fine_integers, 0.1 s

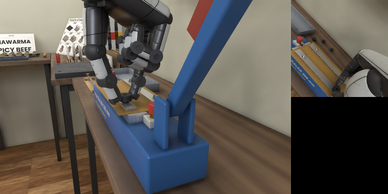R 516 -165 102, 0 -1 -100, 97 24 0, 6, tips 21 48 177, 22 85 179, 9 64 89, -14 61 79, -31 60 72. Base. Camera 411 -507 205, 37 88 -31, 92 -39 0
51647,-16482,10215,19348,24626,-167,561,2140,4771,17659,2225,8532,17858,942,6392,8901,-1417,6087,7910,-3119,5998,7187,0,0,0

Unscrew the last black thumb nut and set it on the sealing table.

51566,-16542,10162,15308,27443,-82,0,2255,5658,17355,2392,7496,17455,935,6398,8895,-1435,6125,7861,-3064,5994,7188,-10,-2,2
